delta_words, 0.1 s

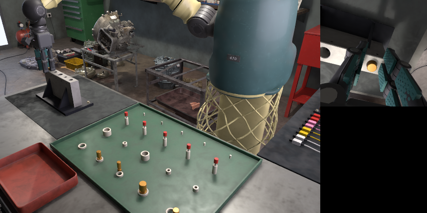R -487 380 1065, -1 100 1, -73 -2 68, 30. Camera 522, 0 48 88, 100 0 0

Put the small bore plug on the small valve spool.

R up 6
